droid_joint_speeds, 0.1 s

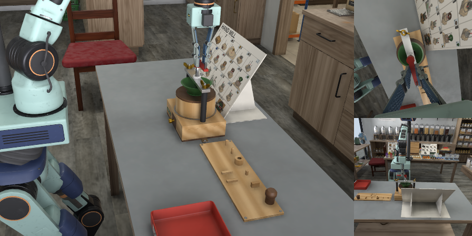R joints -31 29 -29 87 15 68 89, 548 90 1064, 0 0 -100, 100 0 0, 15. Torso joints 373. Base. Camera 141 -1052 1521, 24 84 -49, 96 -27 2

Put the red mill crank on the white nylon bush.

[-0.02, -0.02, 0.00, 0.05, -0.01, -0.03, 0.01, 1.00, 0.000, 0.000, 0.000, 0.00]
